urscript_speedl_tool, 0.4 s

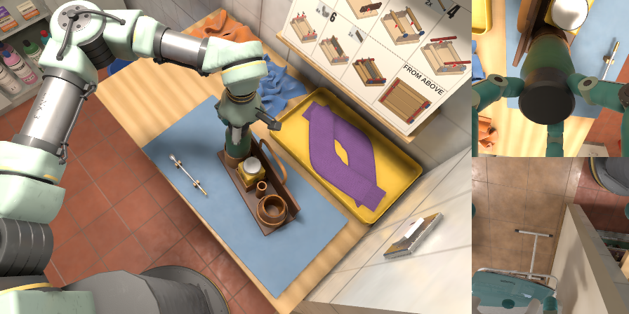R 208 607 -403, 0 100 0, -36 0 93, 142, tips 0 -82 147, 71 41 147, -71 41 147. L 7 660 369, -1 100 3, -15 3 -99, 44, tips 0 26 144, 23 -23 144, -31 -11 145. Base. Camera 891, 0 92 40, 100 0 0

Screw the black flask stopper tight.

speedl(in_tool([-0.002, 0.000, 0.001, 0.00, 0.00, 0.00]), a=5) # right
rq_move(0) # right
set_thumb([0.000, 0.000, 0.000]) # right
set_index([0.000, 0.000, 0.000]) # right
set_middle([0.000, 0.000, 0.000]) # right
speedl(in_tool([0.002, 0.001, 0.002, 0.01, -0.01, 0.87]), a=5) # left
rq_move(201) # left
set_thumb([0.000, 0.002, 0.003]) # left
set_index([-0.003, -0.003, 0.002]) # left
set_middle([0.000, 0.000, 0.000]) # left
set_base([0.000, 0.000, 0.000])
